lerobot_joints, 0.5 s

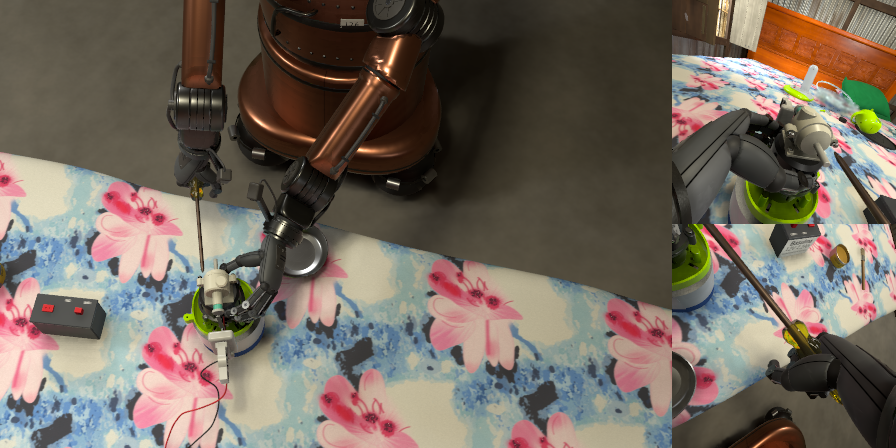R joints -17 75 -23 63 -10 45 84, 589 -84 124, -19 42 -89, 33 -82 -46, 0, tips 26 44 97, 17 33 55, 5 33 55, -8 28 50. L joints 10 103 35 33 -31 -20 44, 773 -6 138, 56 -76 -34, -81 -59 0, 56, tips 12 -4 105, 17 -72 105, 4 -72 106, -11 -76 102. Torso joints 8. Camera 1172 264 1273, -44 -11 -89, -25 97 1
{"right_j1.pos": -16.9, "right_j2.pos": 75.4, "right_j3.pos": -23.0, "right_j4.pos": 63.4, "right_j5.pos": -9.8, "right_j6.pos": 45.2, "right_j7.pos": 84.3, "right_grip.pos": 0, "right_thumb_x.pos": 25.7, "right_thumb_y.pos": 44.0, "right_thumb_z.pos": 97.1, "right_index_x.pos": 17.0, "right_index_y.pos": 33.0, "right_index_z.pos": 54.6, "right_middle_x.pos": 4.9, "right_middle_y.pos": 33.0, "right_middle_z.pos": 54.6, "right_ring_x.pos": -7.9, "right_ring_y.pos": 28.2, "right_ring_z.pos": 49.8, "left_j1.pos": 9.8, "left_j2.pos": 103.5, "left_j3.pos": 34.8, "left_j4.pos": 33.3, "left_j5.pos": -30.6, "left_j6.pos": -19.9, "left_j7.pos": 44.2, "left_grip.pos": 69, "left_thumb_x.pos": 11.7, "left_thumb_y.pos": -3.6, "left_thumb_z.pos": 104.7, "left_index_x.pos": 17.4, "left_index_y.pos": -71.9, "left_index_z.pos": 105.4, "left_middle_x.pos": 3.9, "left_middle_y.pos": -72.3, "left_middle_z.pos": 105.7, "left_ring_x.pos": -10.6, "left_ring_y.pos": -76.0, "left_ring_z.pos": 102.2, "t1.pos": 7.9}

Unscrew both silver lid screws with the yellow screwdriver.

{"right_j1.pos": 2.2, "right_j2.pos": 76.3, "right_j3.pos": -2.9, "right_j4.pos": 50.8, "right_j5.pos": 3.4, "right_j6.pos": 61.1, "right_j7.pos": 64.2, "right_grip.pos": 0, "right_thumb_x.pos": 25.8, "right_thumb_y.pos": 45.2, "right_thumb_z.pos": 96.7, "right_index_x.pos": 17.3, "right_index_y.pos": 35.6, "right_index_z.pos": 48.6, "right_middle_x.pos": 4.9, "right_middle_y.pos": 35.5, "right_middle_z.pos": 48.7, "right_ring_x.pos": -8.2, "right_ring_y.pos": 32.3, "right_ring_z.pos": 47.9, "left_j1.pos": 9.9, "left_j2.pos": 103.4, "left_j3.pos": 34.9, "left_j4.pos": 33.5, "left_j5.pos": -31.0, "left_j6.pos": -19.9, "left_j7.pos": 44.5, "left_grip.pos": 51, "left_thumb_x.pos": 11.7, "left_thumb_y.pos": -35.9, "left_thumb_z.pos": 99.8, "left_index_x.pos": 16.9, "left_index_y.pos": -51.7, "left_index_z.pos": 102.7, "left_middle_x.pos": 3.6, "left_middle_y.pos": -60.9, "left_middle_z.pos": 103.7, "left_ring_x.pos": -11.1, "left_ring_y.pos": -71.0, "left_ring_z.pos": 102.5, "t1.pos": 7.8}
